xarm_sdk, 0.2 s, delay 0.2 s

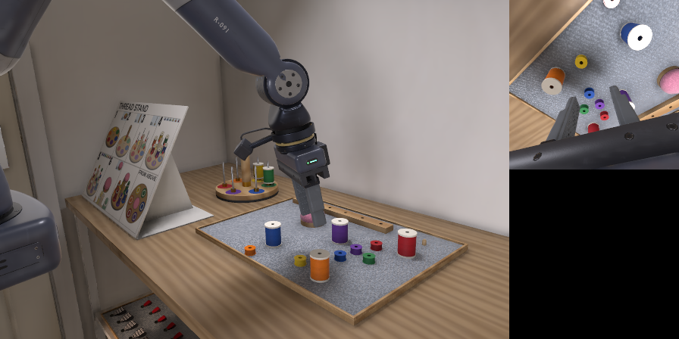R 494 -292 93, 18 -11 -98, 54 84 0, 45. Base. Camera -19 -650 333, 70 67 -25, 68 -73 -5
arm.set_servo_cartesian([493.9, -292.1, 93.4, 179.8, 12.1, 147.5])
arm.set_gripper_position(349)
base.move(0.0, 0.0, 0.0)

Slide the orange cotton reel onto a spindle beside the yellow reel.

arm.set_servo_cartesian([453.0, -335.2, 70.6, 180.2, 11.6, 143.0])
base.move(0.1, 0.2, 0.0)
